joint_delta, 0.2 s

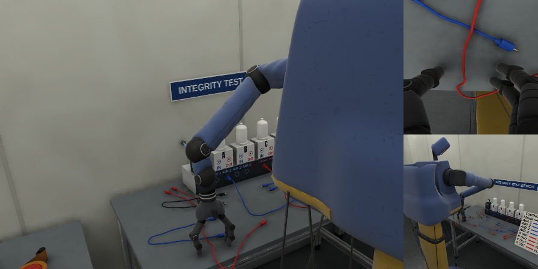R joints 76 3 -118 102 -62 -12 -73, 467 145 26, -14 1 -99, -17 -99 1, 93, tips 0 -62 176, 15 58 178, -15 49 178. Torso joints 935. Base. Camera -361 719 799, 79 -52 -32, -57 -82 -6

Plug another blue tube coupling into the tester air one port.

R511505510517492506511449t500527499i500470496m500478497 B500500500
